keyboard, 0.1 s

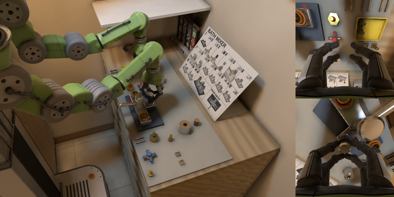R 21 803 799, 0 100 0, -95 0 32, 25, tips 18 -20 146, 18 21 147, -18 5 142, -18 -7 142. L -38 771 988, 0 100 0, -32 0 95, 27, tips 19 22 146, 18 -22 147, -18 -21 146, -18 21 146. Base. Camera 896, 0 72 69, 100 0 0

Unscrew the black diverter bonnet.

R> d1 s1 e5 thumb 0 -2 0 index 0 2 0 middle 0 2 0 ring 0 -1 -1 L> x1
